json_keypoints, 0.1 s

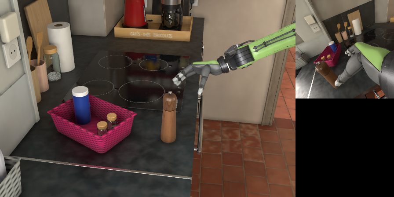R 462 -339 177, 50 64 -59, 81 -59 4, 96, tips 15 -12 123, 21 106 124, 4 106 125, -13 107 122. Camera 425 767 764, 14 -85 -51, -99 -17 0
{"arm": {"points": [402.1, -415.7, 247.6, 415.0, -305.1, 174.3, 508.6, -373.4, 179.4], "thumb": [14.9, -12.0, 123.1], "index": [21.1, 105.6, 124.2], "middle": [3.9, 106.3, 125.3], "ring": [-12.6, 106.7, 121.6]}}

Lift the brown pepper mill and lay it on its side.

{"arm": {"points": [398.6, -401.2, 241.1, 416.7, -286.4, 176.0, 508.3, -357.4, 179.5]}}
